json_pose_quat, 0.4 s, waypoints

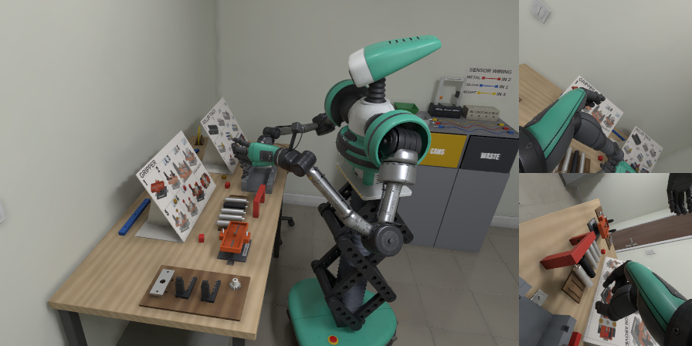R 448 -205 951, 58 -3 -81, 28 95 16, 17, tips 15 24 124, 15 70 125, 6 43 74, -10 40 66, -21 39 60. L 460 77 1226, 9 -99 -10, -100 -9 -2, 96, tips 15 12 123, 21 -106 124, 4 -106 125, -13 -107 122, -28 -104 102. Base. Camera 628 1160 1686, -16 -87 -47, -99 16 3
{"right": {"position": [0.448, -0.205, 0.951], "rotation": [0.303, 0.161, 0.939, 0.035], "gripper": 0.017, "thumb": [0.015, 0.024, 0.124], "index": [0.015, 0.070, 0.125], "middle": [0.006, 0.043, 0.074], "ring": [-0.010, 0.040, 0.066], "little": [-0.021, 0.039, 0.060]}, "left": {"position": [0.460, 0.077, 1.226], "rotation": [0.445, 0.543, -0.508, 0.499], "gripper": 0.096, "thumb": [0.015, 0.012, 0.123], "index": [0.021, -0.106, 0.124], "middle": [0.004, -0.106, 0.125], "ring": [-0.013, -0.107, 0.122], "little": [-0.028, -0.104, 0.102]}, "base": [0.000, 0.000, 0.000]}

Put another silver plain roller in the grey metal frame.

{"right": {"position": [0.488, -0.143, 0.898], "rotation": [0.316, 0.153, 0.935, 0.053], "thumb": [0.014, 0.024, 0.124], "index": [0.015, 0.068, 0.125], "middle": [0.006, 0.044, 0.074], "little": [-0.021, 0.039, 0.059]}, "left": {"rotation": [0.446, 0.542, -0.508, 0.499]}}
